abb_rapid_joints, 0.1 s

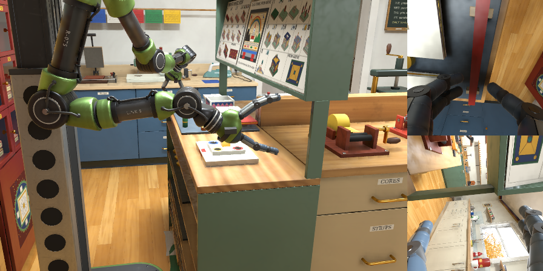R joints 10 -27 126 0 -46 0, 506 -294 1027, 98 -17 5, -5 1 100, 126, tips 0 -75 146, 12 74 147, -12 74 147. L joints 55 34 63 -42 -107 -59, 345 758 916, 0 26 -97, -100 1 0, 36, tips 0 27 145, 12 -26 147, -12 -26 147. Torso joints 681. Base. Camera 158 -1148 1277, 18 94 -30, 98 -18 1
T_ROB_R: MoveAbsJ [10.0,-27.4,126.0,0.1,-45.7,-0.1], vmax, fine, tool0;
T_ROB_R: g_MoveTo 126.1;
T_ROB_R: Set_thumb [0.0,-75.0,145.5];
T_ROB_R: Set_index [11.5,73.8,146.7];
T_ROB_R: Set_middle [-11.5,73.8,146.7];
T_ROB_L: MoveAbsJ [55.0,33.5,63.2,-41.8,-106.6,-58.7], vmax, fine, tool0;
T_ROB_L: g_MoveTo 35.8;
T_ROB_L: Set_thumb [0.0,27.0,145.2];
T_ROB_L: Set_index [11.5,-26.0,146.8];
T_ROB_L: Set_middle [-11.5,-26.0,146.8];
Set_torso [680.8];
Set_base [0.0,0.0,0.0];

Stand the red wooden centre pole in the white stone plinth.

T_ROB_R: MoveAbsJ [10.1,-27.5,126.0,0.2,-45.6,-0.2], vmax, fine, tool0;
T_ROB_R: Set_thumb [0.0,-74.8,145.6];
T_ROB_R: Set_index [11.5,73.6,146.8];
T_ROB_R: Set_middle [-11.5,73.6,146.8];
T_ROB_L: MoveAbsJ [55.0,33.7,59.4,-41.2,-103.9,-56.4], vmax, fine, tool0;
T_ROB_L: g_MoveTo 27.1;
T_ROB_L: Set_thumb [0.0,23.0,145.2];
T_ROB_L: Set_index [11.5,-21.0,146.8];
T_ROB_L: Set_middle [-11.5,-21.0,146.8];
Set_base [-0.1,0.1,0.0];
